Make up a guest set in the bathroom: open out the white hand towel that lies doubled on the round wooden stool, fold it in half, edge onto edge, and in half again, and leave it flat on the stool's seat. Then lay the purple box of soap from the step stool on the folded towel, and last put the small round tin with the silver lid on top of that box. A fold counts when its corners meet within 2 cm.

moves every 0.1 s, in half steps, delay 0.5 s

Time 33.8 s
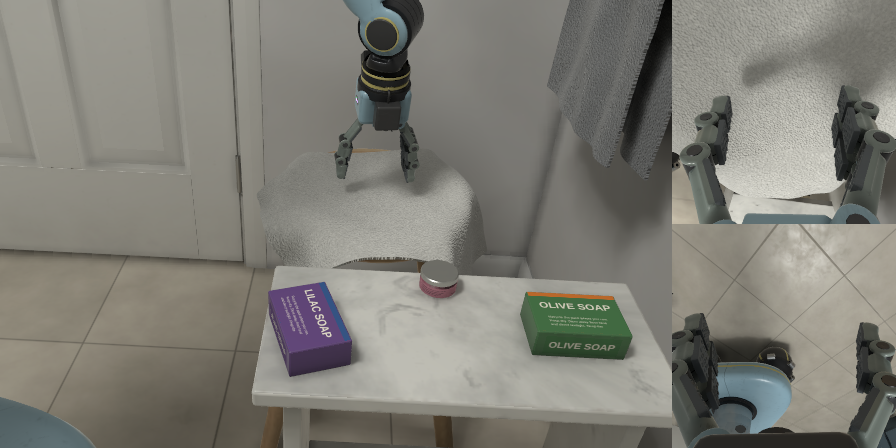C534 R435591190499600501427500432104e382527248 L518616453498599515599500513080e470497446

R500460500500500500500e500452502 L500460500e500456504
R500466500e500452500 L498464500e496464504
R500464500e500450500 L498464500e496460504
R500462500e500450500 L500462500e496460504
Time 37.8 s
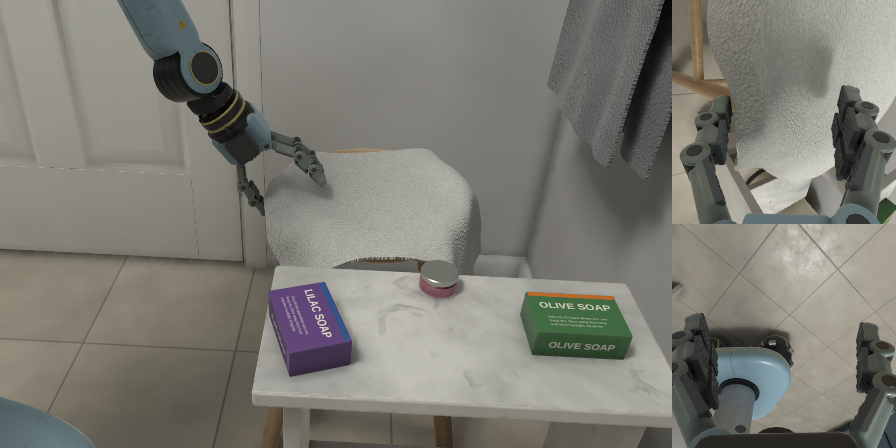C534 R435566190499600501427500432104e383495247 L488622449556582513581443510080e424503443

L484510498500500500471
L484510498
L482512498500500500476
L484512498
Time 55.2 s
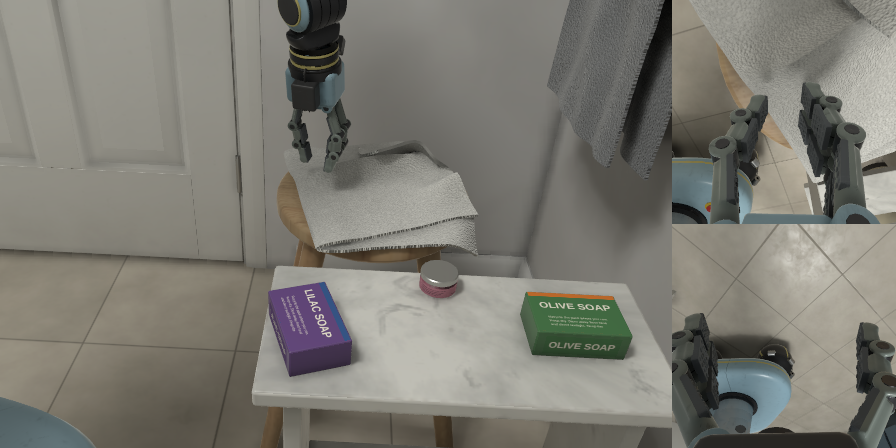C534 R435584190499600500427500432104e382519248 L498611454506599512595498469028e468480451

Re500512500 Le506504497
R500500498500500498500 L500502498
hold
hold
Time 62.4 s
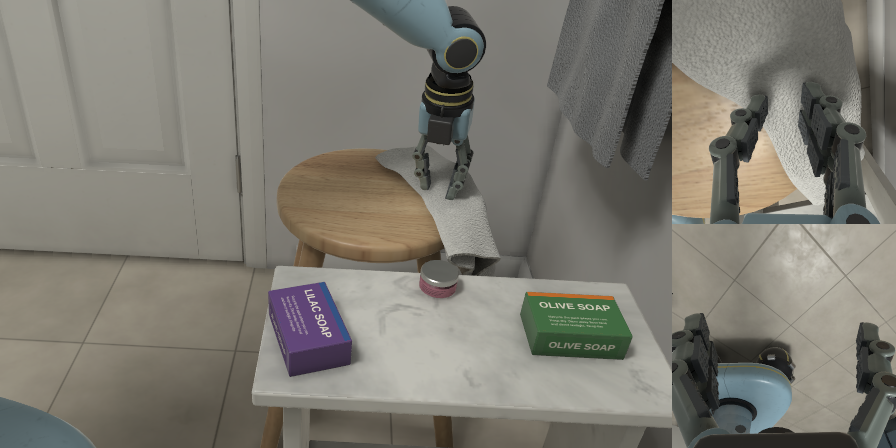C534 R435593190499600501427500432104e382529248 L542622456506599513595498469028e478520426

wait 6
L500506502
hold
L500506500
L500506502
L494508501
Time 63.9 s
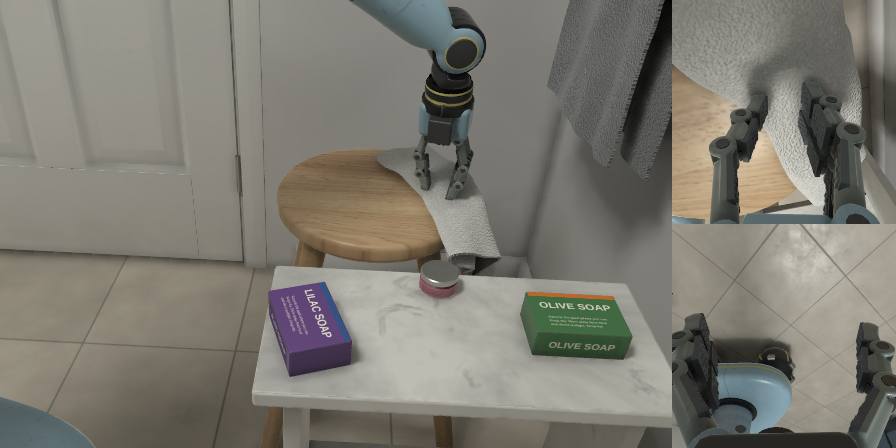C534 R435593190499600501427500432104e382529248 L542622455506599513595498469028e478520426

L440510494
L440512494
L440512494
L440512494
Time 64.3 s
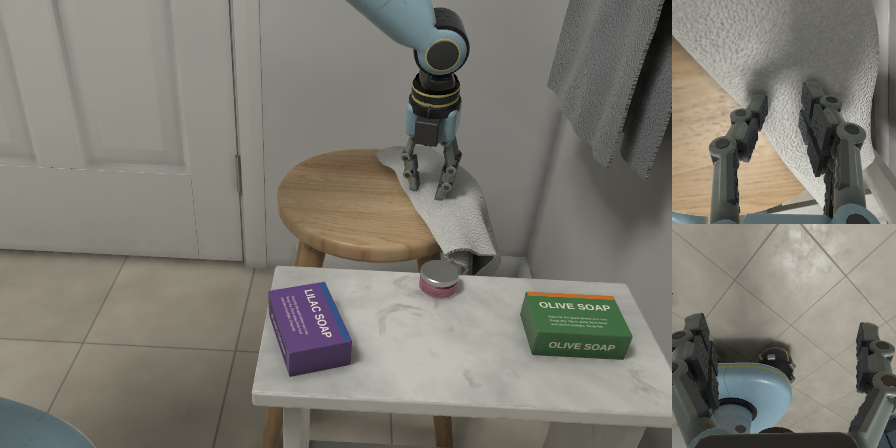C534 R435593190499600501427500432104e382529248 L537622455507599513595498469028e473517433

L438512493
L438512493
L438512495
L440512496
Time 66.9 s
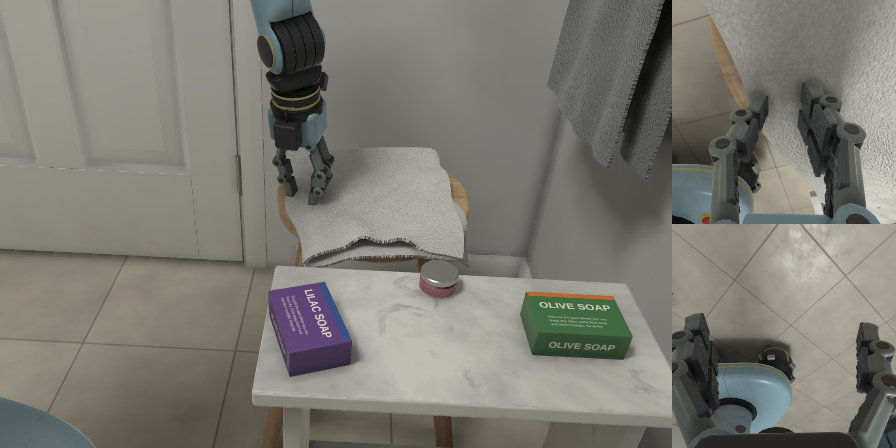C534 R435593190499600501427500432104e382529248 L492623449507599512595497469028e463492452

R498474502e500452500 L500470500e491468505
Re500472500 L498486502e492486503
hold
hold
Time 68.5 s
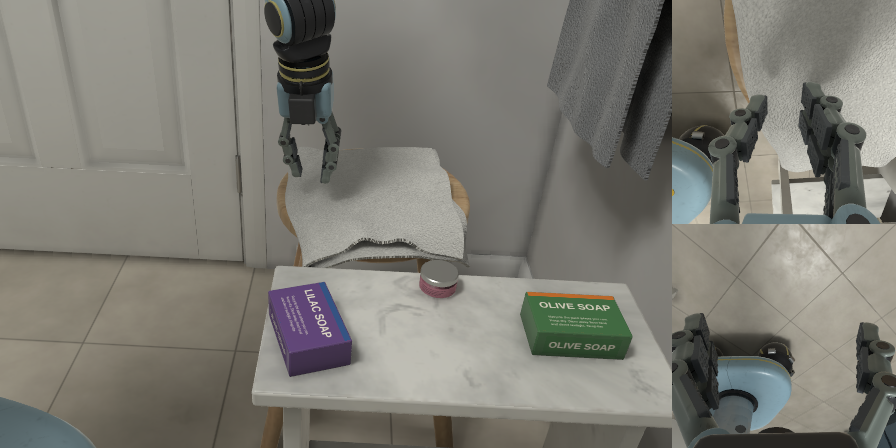C534 R435581190499600501427500432104e382516248 L496612446507599513600494496032e463483453

L518498484499466492500
L518498484499466494500
L516498484499464494500
L516498482499464494520
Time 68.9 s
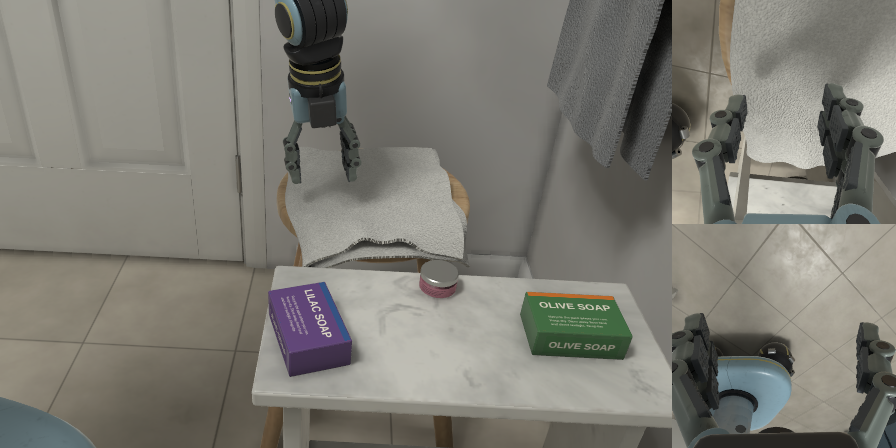C534 R435581190499600501427500432104e382516248 L500611442508599514597489522060e465483452

L518498484503466492500
L518500484505466492500
L516500484507466493500
L516500484507466493500
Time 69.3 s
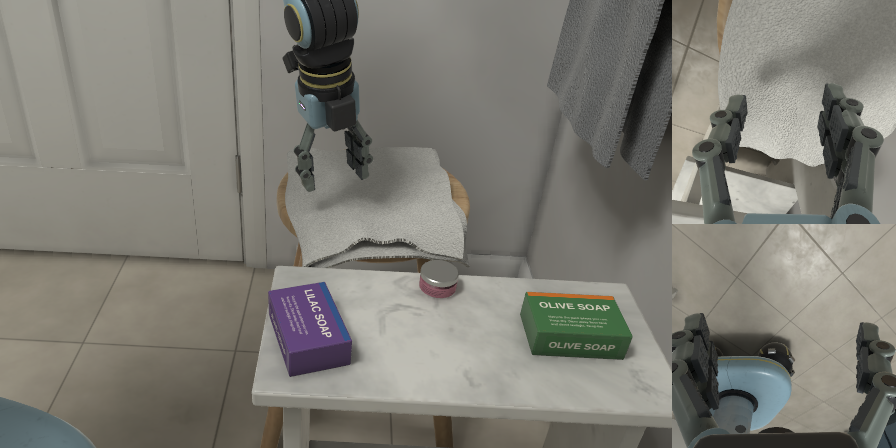C534 R435581190499600501427500432104e382516248 L503610438509598516587485547060e466484451

L518500484507466493500
L518500484509466495500
L516500484509466495500
L516500482509466493500
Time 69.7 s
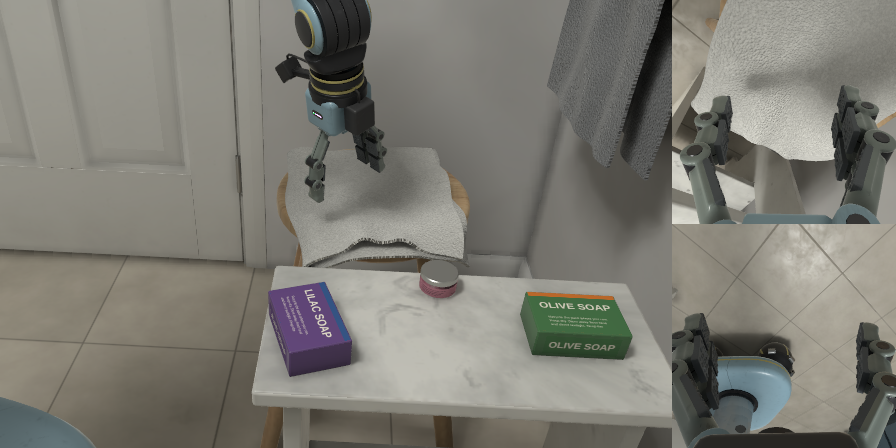C534 R435581190499600501427500432104e382516248 L507609435509597521570479568080e466487450

L516502484509466493500
L516502484509466493500
L516500484509466493500
L516500484509466493500
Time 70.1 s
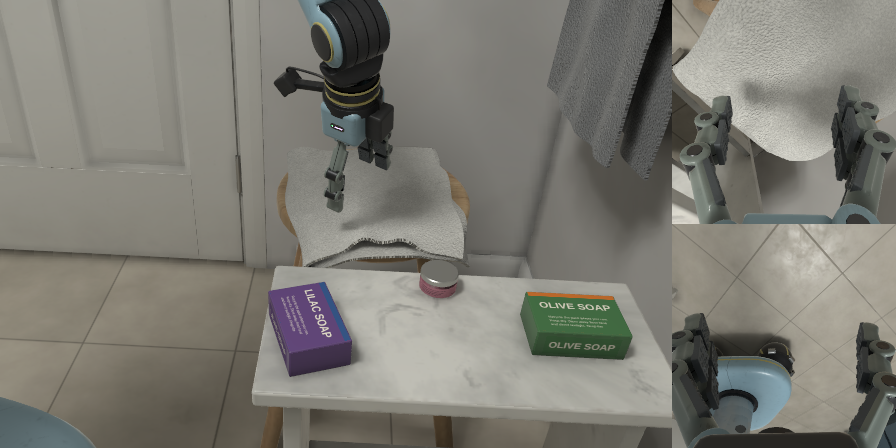C534 R435581190499600501427500432104e382516248 L510608431507596528550472582080e464494448

L516500484509466493500
L516500482507466493500
L516500482507466493500
L514500485509468495500
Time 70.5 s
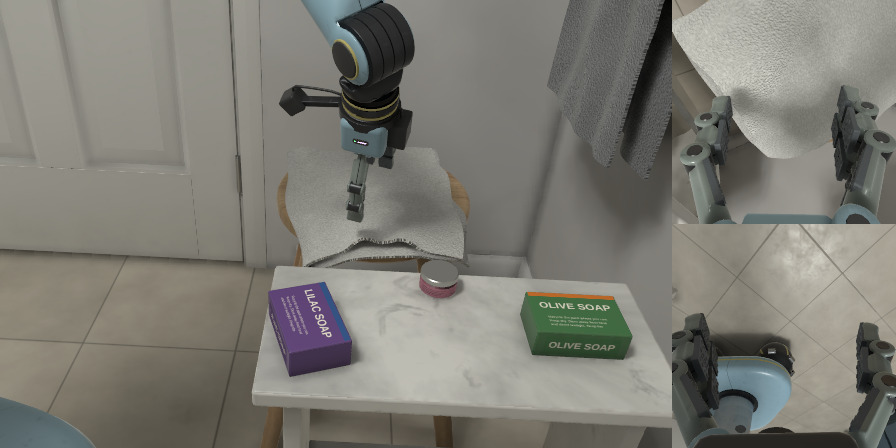C534 R435581190499600501427500432104e382516248 L514608427503593536526465590080e463503443

L509500491506480497500
L502502496
hold
hold
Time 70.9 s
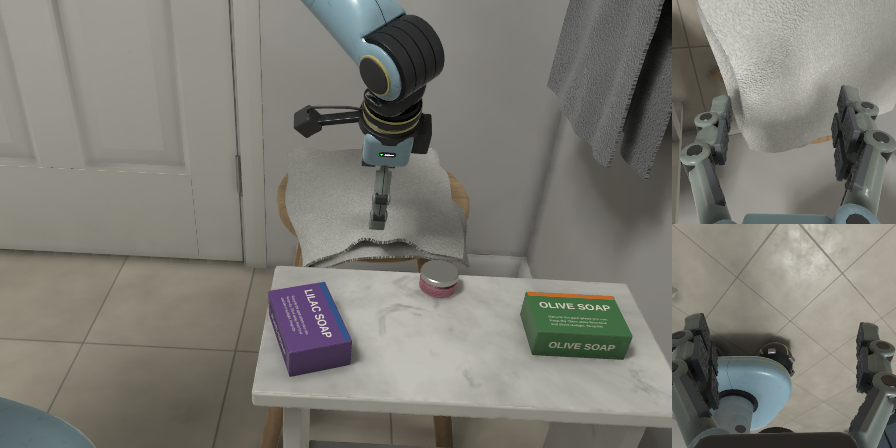C534 R435581190499600501427500432104e382516248 L517608424497591541500459591080e463511437

L503530490514502499500
L506560481526502501500
R500504500 L502572478522500502500
L501566490512500499500
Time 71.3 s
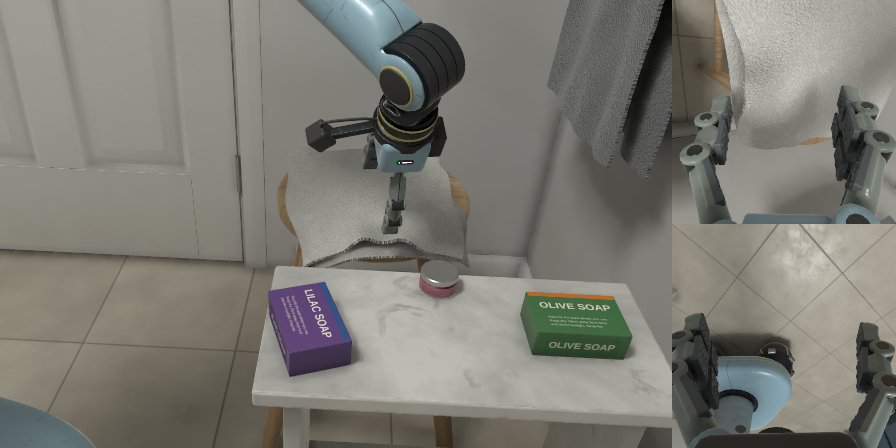C534 R435581190499600501427500432104e382516248 L518607422494590544488456589080e464515432

L500558502
L499550510502502498500
L497532526
L496514536
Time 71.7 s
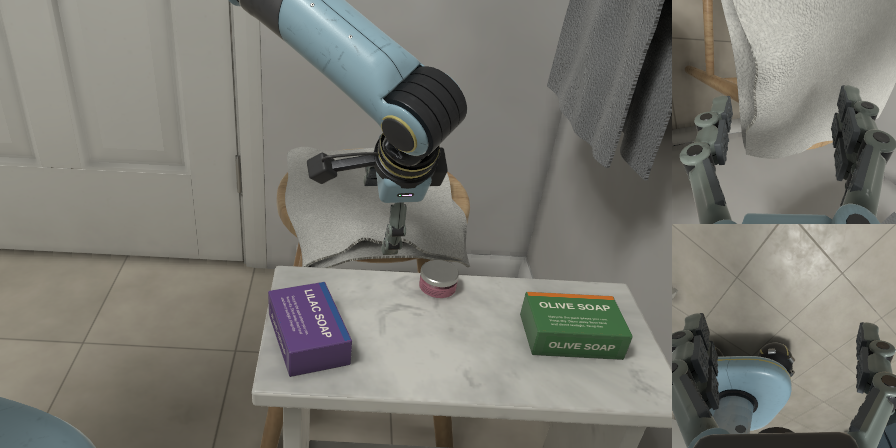C534 R435582190499600501427500432104e382516248 L519616419493584553490446584080e462525422

L496492534
L496476520
L499466514
L499462510
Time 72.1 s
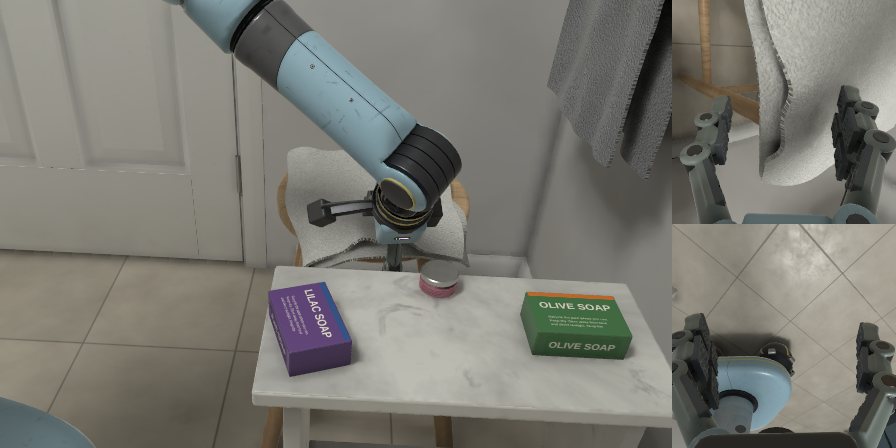C534 R435582190499600501427500432104e382516248 L519627420493582557490443581080e463532409

L499466514
L496472516500500502484
L500488504
L503502490500500500468
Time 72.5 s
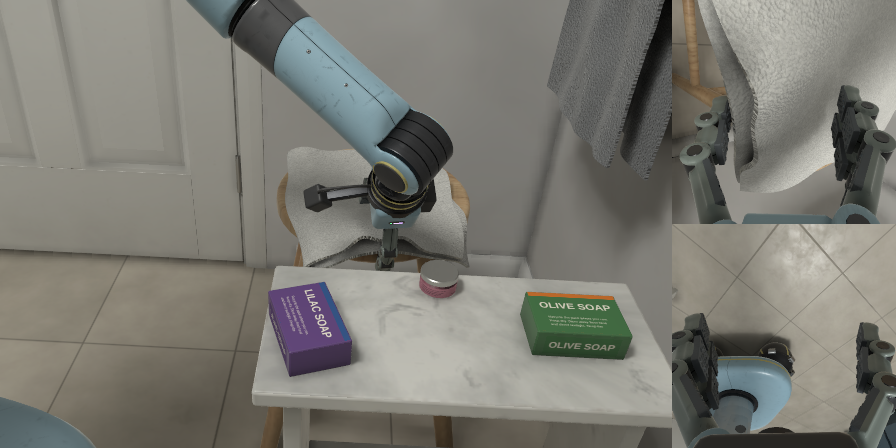C534 R435582190499600501427500432104e382516248 L518624426494582557490443581080e462530414

L502510484
L502510484500500500469
L502510482
L502512484500500500480
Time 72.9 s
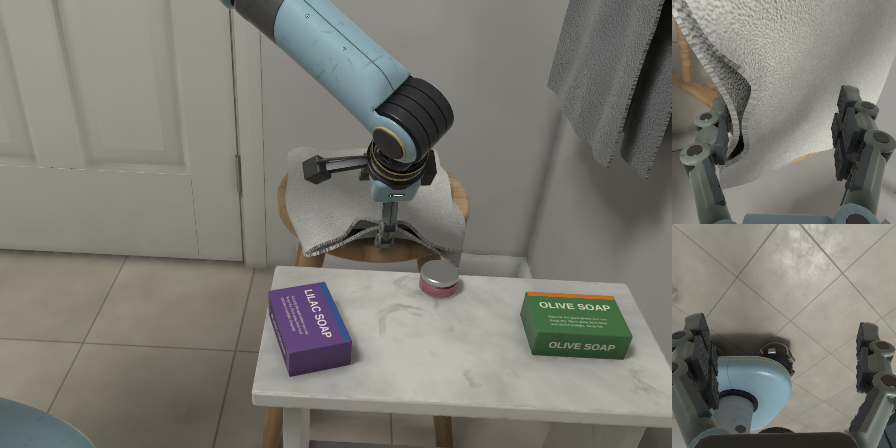C534 R435582190499600501427500432104e382516248 L518616429494582557490443581078e461525422

L501512486
L502510484500500500475
L502512484
L502512484
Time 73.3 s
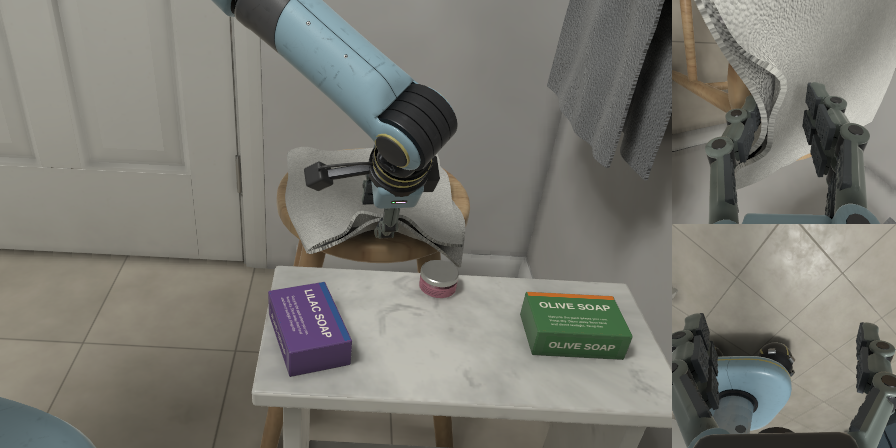C534 R435582190499600501427500432104e382516248 L518618426494582557490443582031e461527420

hold
hold
hold
hold
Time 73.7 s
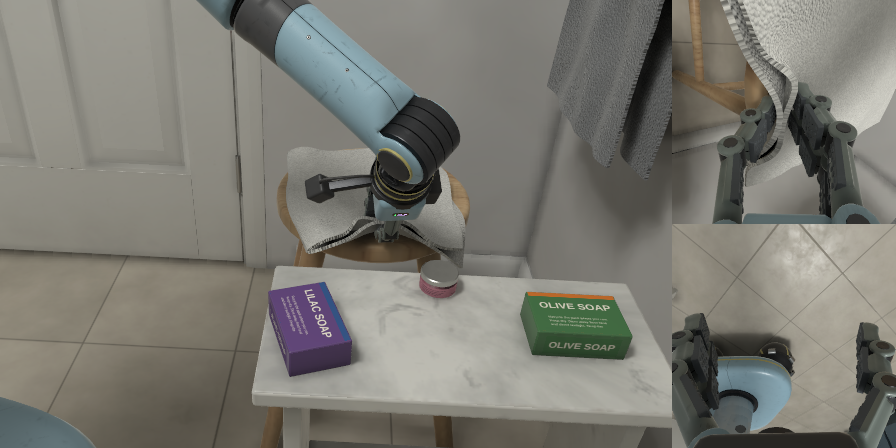C534 R435582190499600501427500432104e382516248 L518620422493582557490443581008e461529416

hold
hold
L500492504484500498500
L499480510468500497500
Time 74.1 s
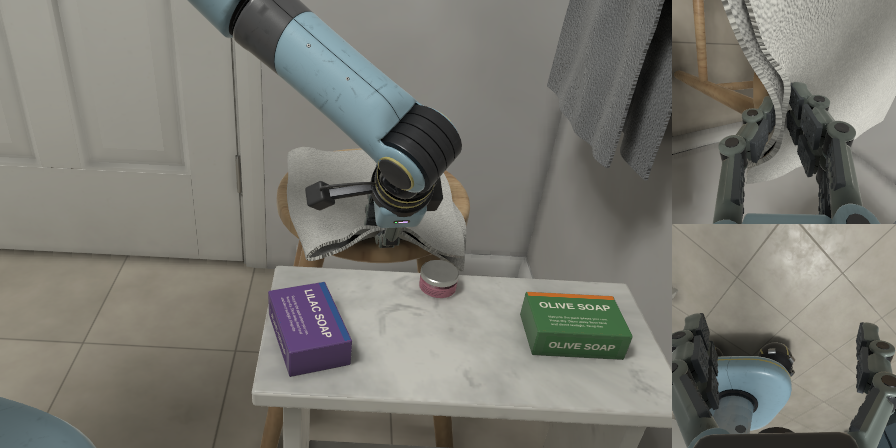C534 R435582190499600501427500432104e382516248 L519621421493582557490443581007e462530414

L497474512462498496500
L497474510460498496500
L497474510460500498500
L495474510460500498500
L494474515462500498500
L494476519462500498500
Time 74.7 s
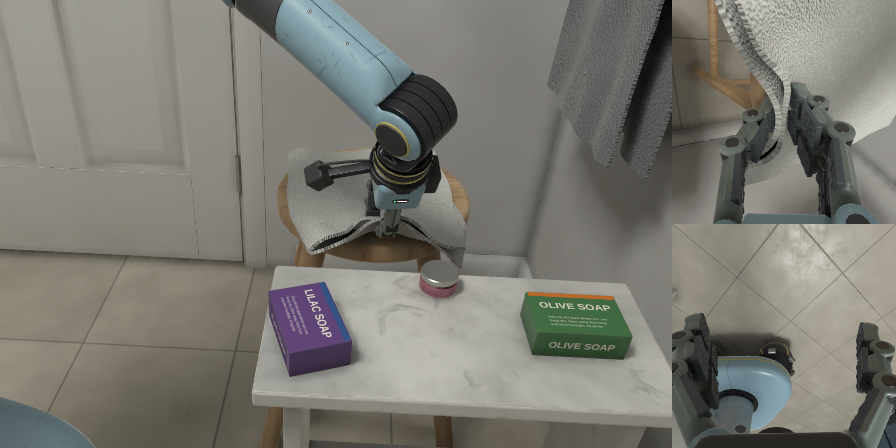C534 R435582190499600501427500432104e382516248 L518617422495589546489454588006e461525422

L493478523460500498500
L493478527460498498500
L495478532464498498500
L496480538468498497500
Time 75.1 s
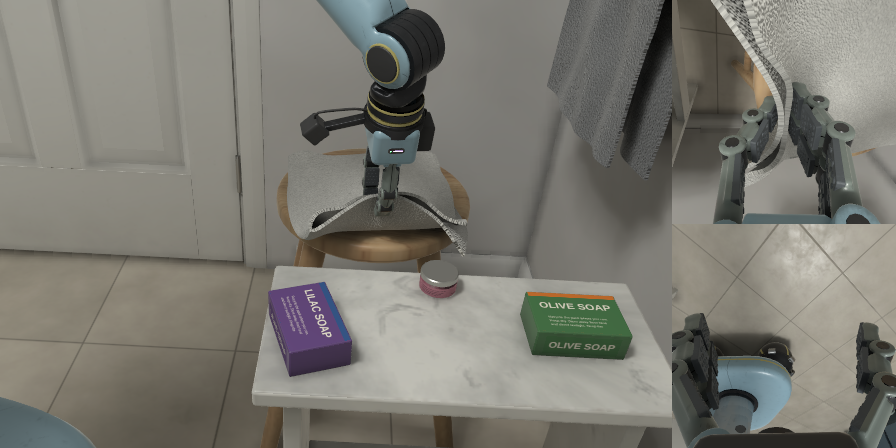C534 R435582190499600501427500432104e382516248 L518612425498598520488480597006e464507439

L494484552472498495500
L495486566478498496500
L492492576484500496500
L491500582492500497500
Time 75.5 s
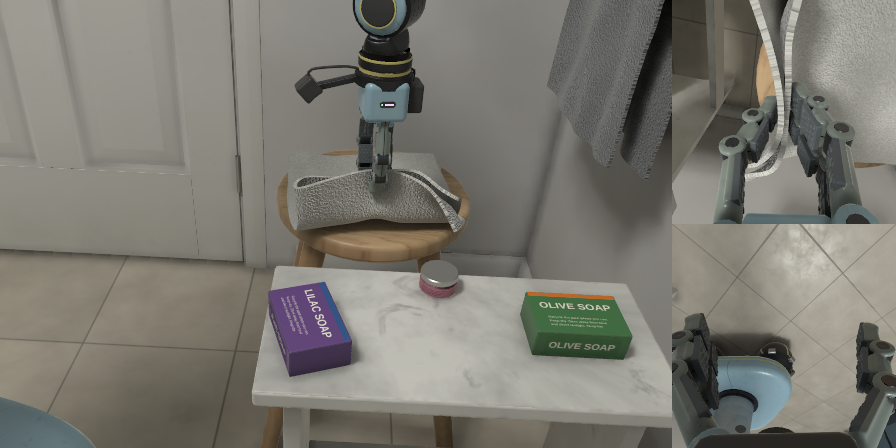C534 R435582190499600501427500432104e382516248 L516606430500600493487507599006e470488447

L489512585504498500500
L489524587516498502500
L489534587524498503500
L491540586530498503500
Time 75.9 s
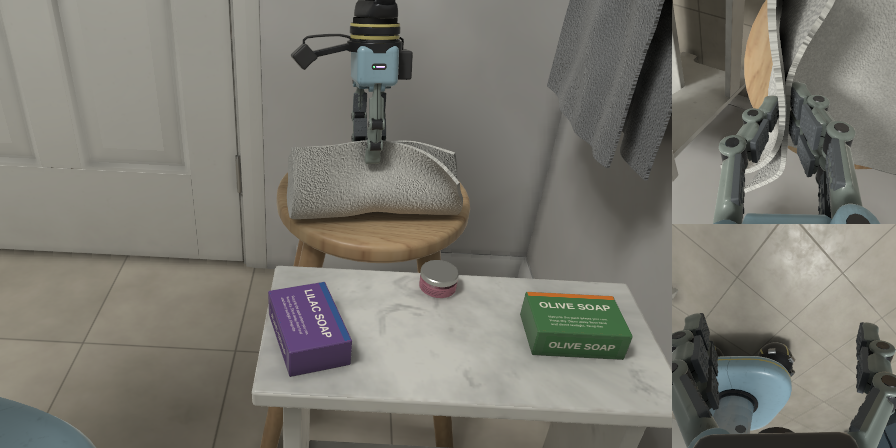C534 R435582190499600501427500432104e382516248 L515602442503597475486525596006e471480448

L493544586532498503500
L495544586534498504500
L494530560524498503500
L497514524
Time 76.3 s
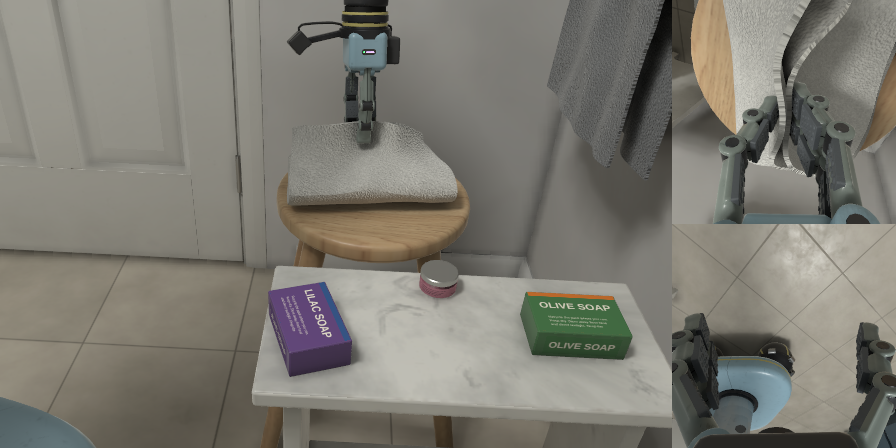C534 R435582190499600501427500432104e382516248 L513605461503598480486521597006e465488450

L501504506506500501500
hold
hold
hold
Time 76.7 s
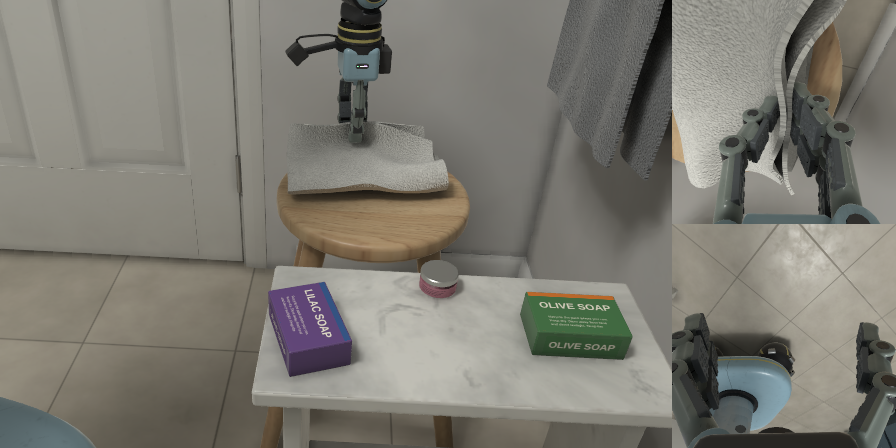C534 R435582190499600501427500432104e382516248 L510613478500600499484501599006e462502444

L501502506504500500510
L499502510506500501522
L499500514508500501500
L498496516510500501523
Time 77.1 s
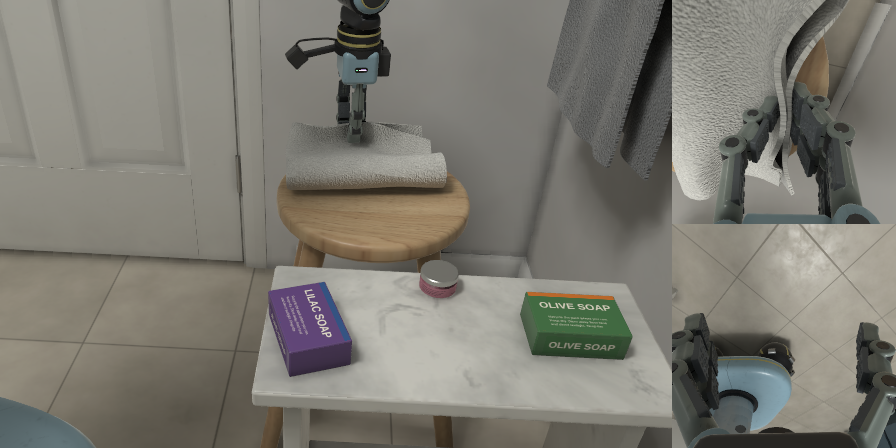C534 R435582190499600501427500432104e382516248 L510614479499600503484497599006e463504443

L498496516510500501500
L499496514508500501516
L499494512508502501500
L499494508508502501500
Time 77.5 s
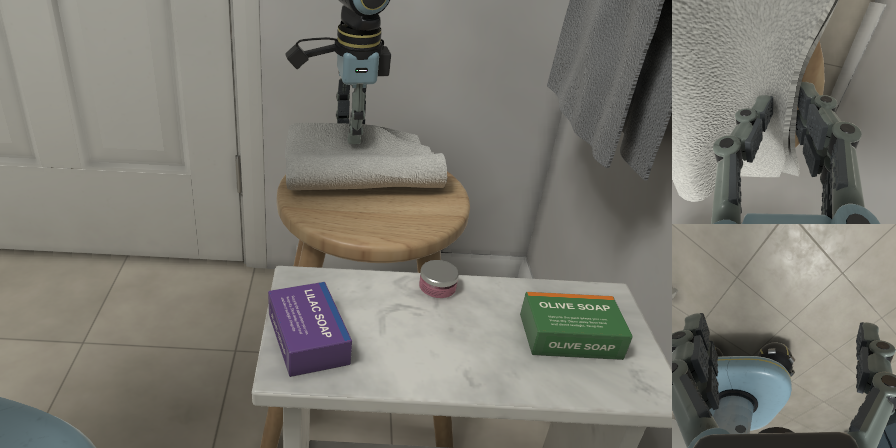C534 R435582190499600501427500432104e382516248 L510614480499600505484494599025e463504443

L497494506506500501500
L500490500
L510474485498504500500
L517460470496510500500
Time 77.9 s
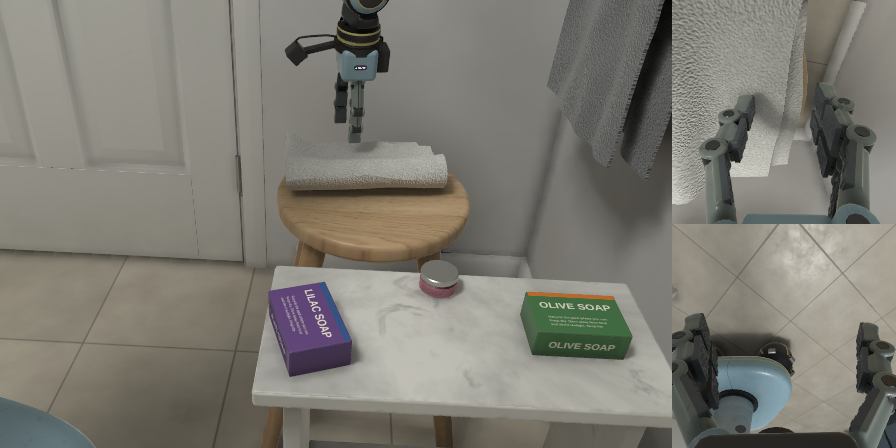C534 R435582190499600501427500432104e382516248 L509613484498599512484488598050e462502444

L523462458492516501500
L525472454492518501500
L519486470494512501500
hold
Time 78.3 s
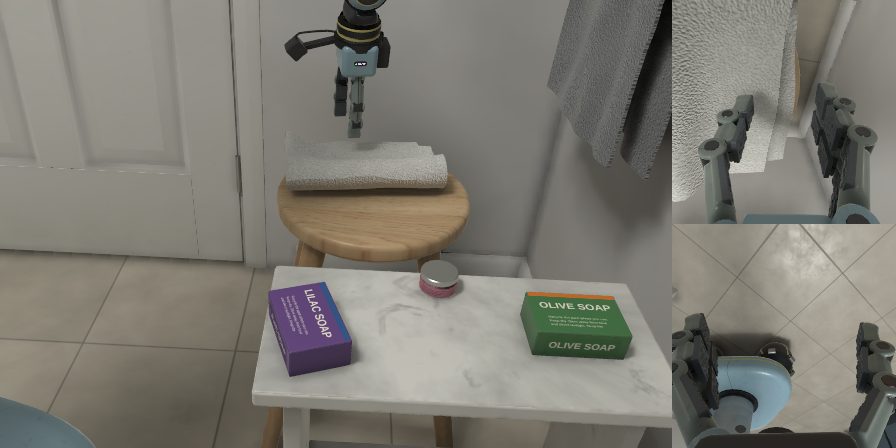C534 R435582190499600501427500432104e382516248 L509610484498599516485484598050e462498447

L500502500498500500500
hold
hold
hold
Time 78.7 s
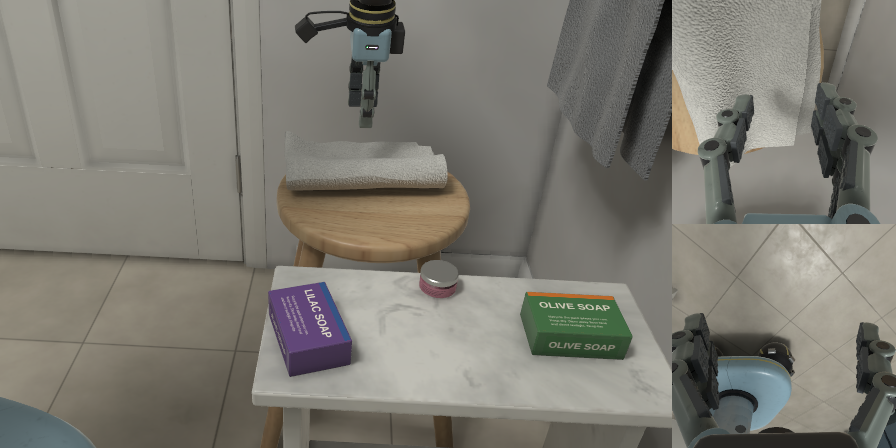C534 R435582190499600501427500432104e382516248 L515602476500599512496488599050e467485449

hold
L481512490498490496480
L462520482497478492500
L450524479495474491500
L452524479493474491500
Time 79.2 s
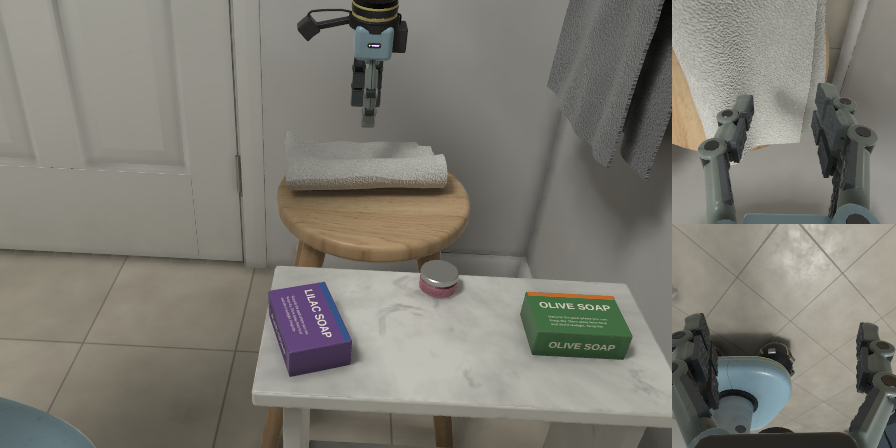C534 R435582190499600501427500432104e382516248 L515602475500599511496489599050e468484449

L454524481495476491500
L454522481497478492500
L454522481497480492500
L458522483497482492500
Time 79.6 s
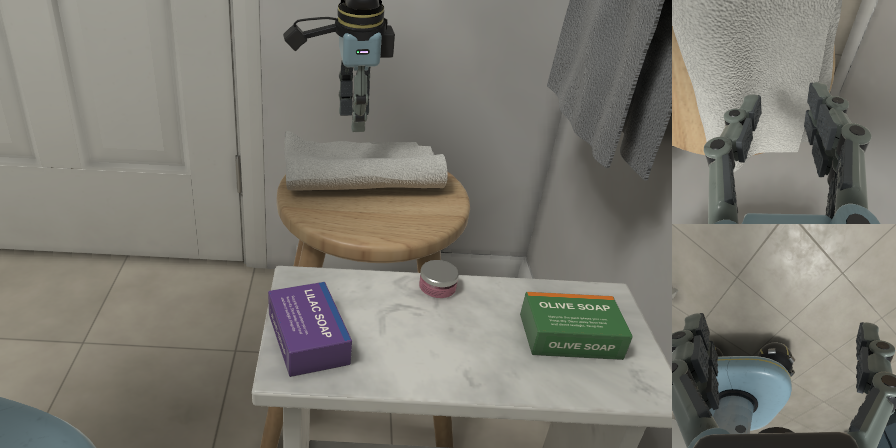C534 R435582190499600501427500432104e382516248 L510604473503600509486491599032e467482450

L475516489497488494500
L490506495498496498500
hold
hold
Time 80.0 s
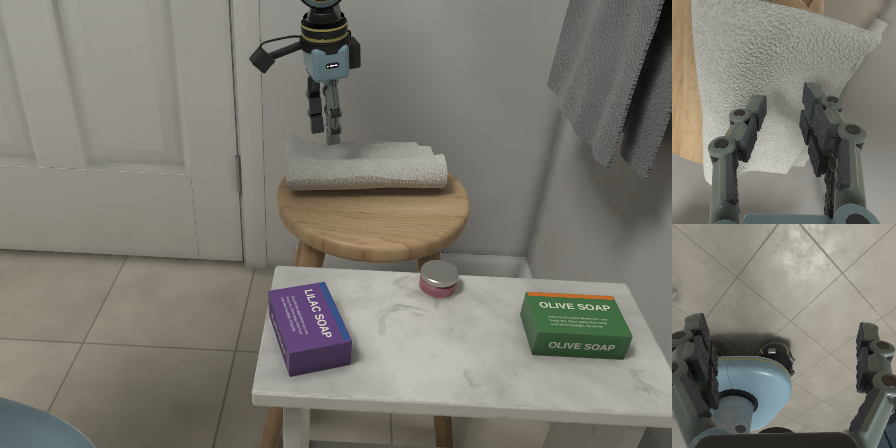C534 R435582190499600501427500432104e382516248 L500609469508599507469496595030e463480453

R500504500 L500504500
R498514500e500510498 L500512502e504506498
R498526500e500528500 L500524502e506518497
R500532502e500538500 L500532500e509524495
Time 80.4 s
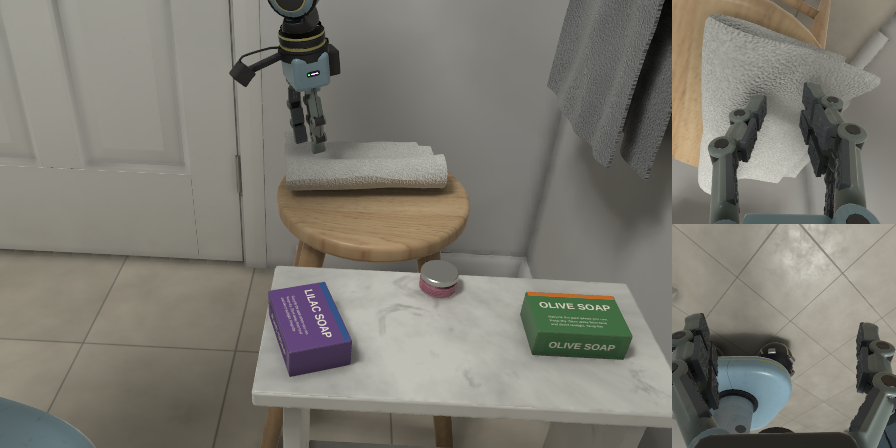C534 R435582190499600501427500432104e382516248 L495611467511599506462498592030e459481455

R502524500e500532500 L500526498e508518497
R502508498
R500500498 L500504500
hold
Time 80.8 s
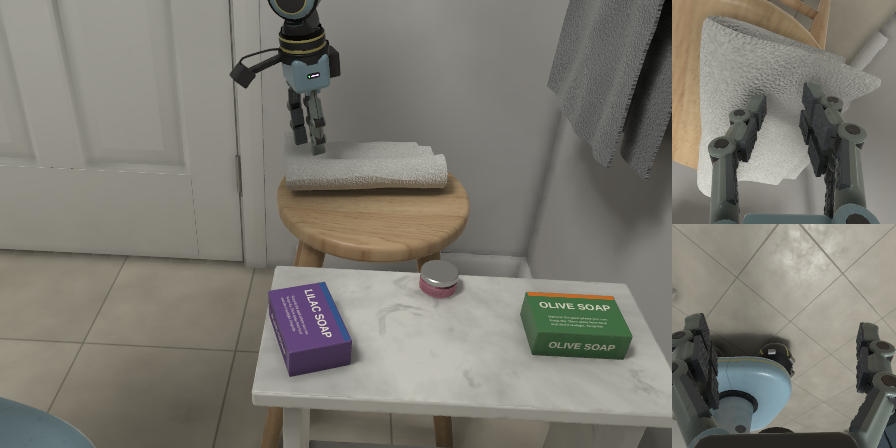C534 R435583190499600501427500432104e382516248 L495612467511599506462498592030e459482455

L500504500
hold
hold
L500504500
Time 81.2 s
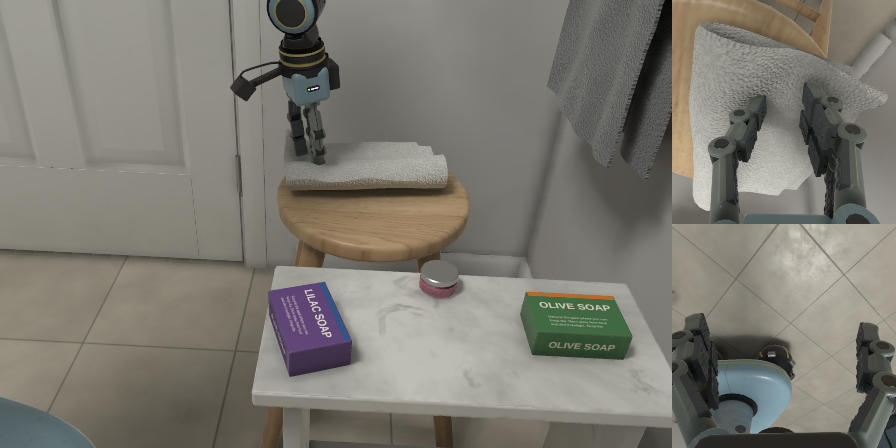C534 R435587190499600501427500432104e382523248 L495616467511599506462498593030e460486454

L500508500
L502512500
L500514502
L500514500
L500514500
L500514500
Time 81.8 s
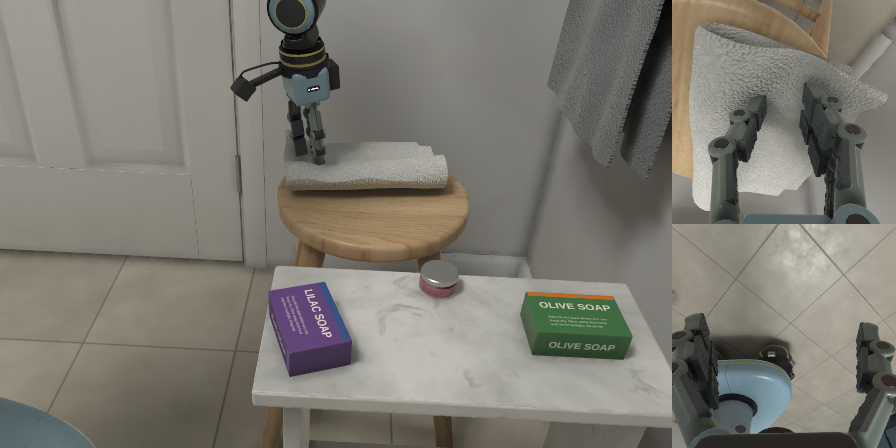C534 R435587190499600501427500432104e382522248 L495616467511599506462498593030e460486454

L500514502
L500502500
hold
hold
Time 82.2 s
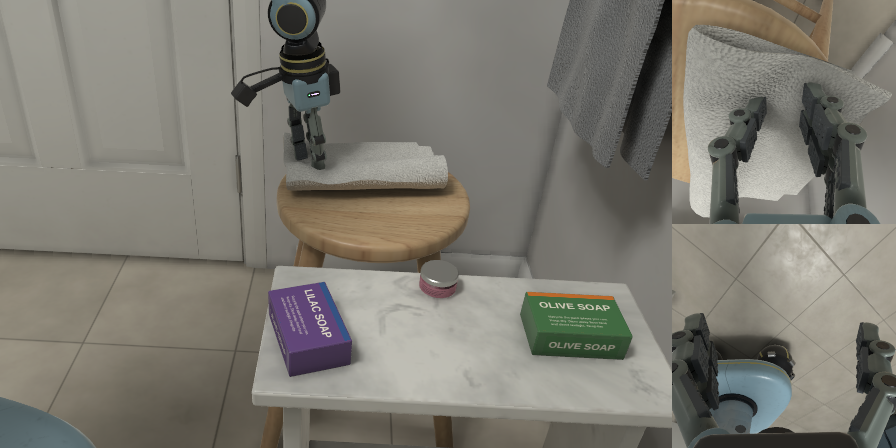C534 R435587190499600501427500432104e382522248 L495618467511599506462498593030e457490454

hold
hold
hold
hold
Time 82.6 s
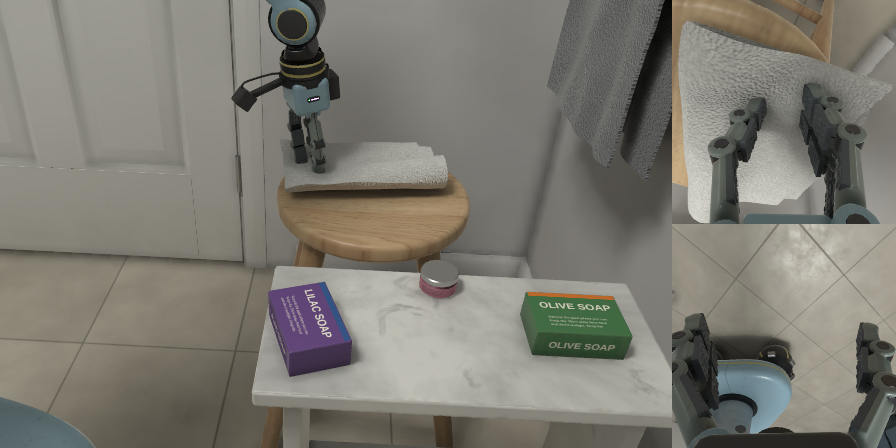C534 R435587190499600501427500432104e382522248 L495619467511599506462498592030e456491454

L500504502
L500506502
hold
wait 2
L504506500
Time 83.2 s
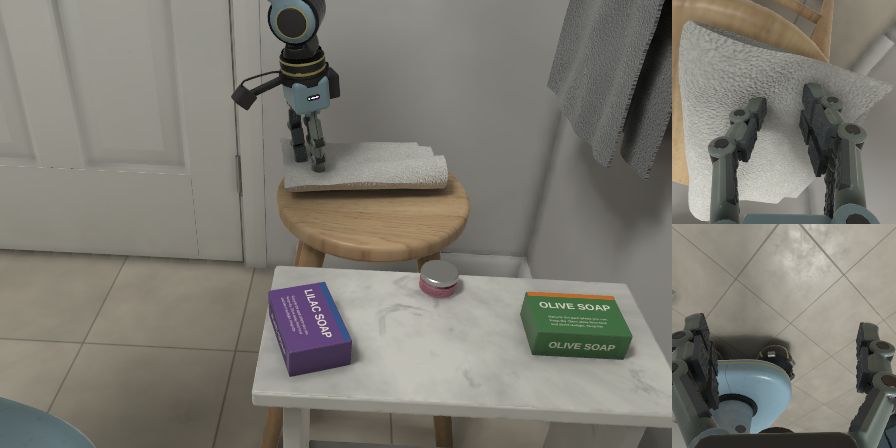C534 R435587190499600501427500432104e382522248 L495619467511599506462498593030e456491454

L519506496
L539506492
L550504487
L552502485
L552502485
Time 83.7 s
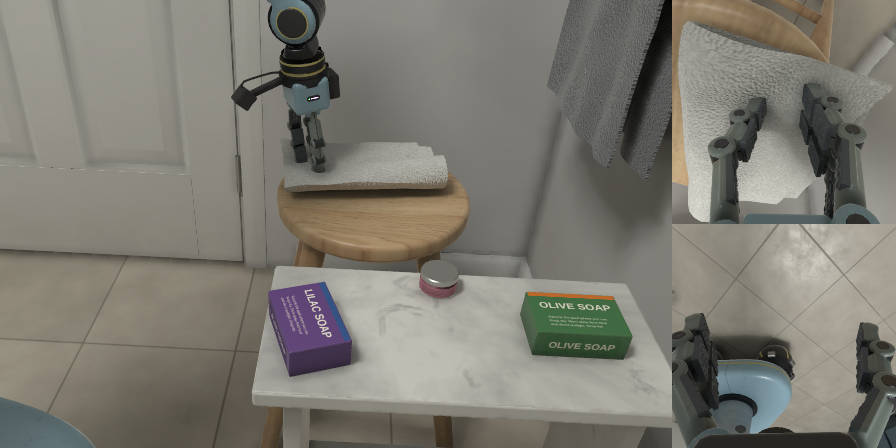C534 R435587190499600501427500432104e382522248 L495620467511599506462498592030e456491454

L554504488
L552504487
L552502487
L552502487
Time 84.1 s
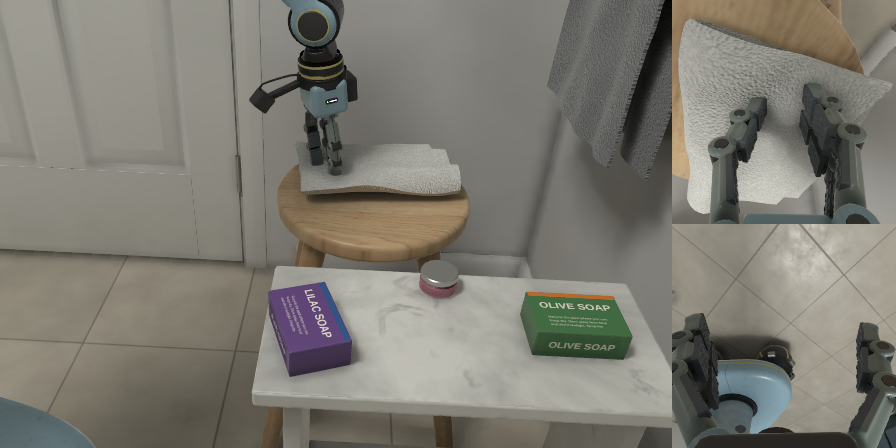C534 R435587190499600501427500432104e382522248 L502620465510599506462498592030e458494453

L552504487
L552504487
L550502487
L550502487502500498500
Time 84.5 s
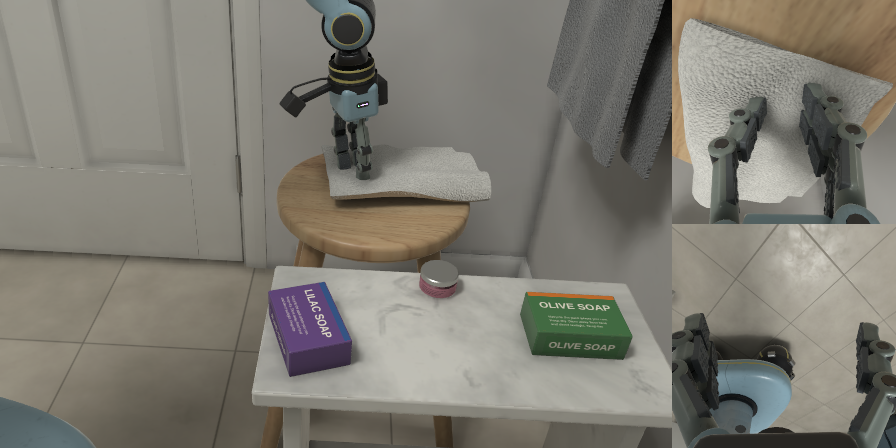C534 R435587190499600501427500432104e382522248 L513620462510599506462498592030e461498449

L550504487
L549504489
L549502489
L551502489
